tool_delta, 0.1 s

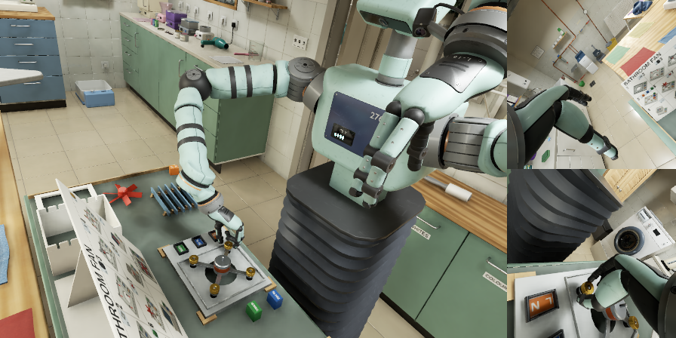R 18 608 645, 0 100 0, 95 0 -31, 15, tips 13 20 104, 12 59 105, 5 36 62. L 151 143 264, 0 100 0, 76 0 65, 81, tips 13 10 103, 18 -89 104, 3 -90 105. Base. Camera 1512, 7 51 86, 99 -14 0

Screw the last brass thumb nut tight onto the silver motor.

R499501500500500451501t500501500i500499500m500500500 L499499501 B500500500
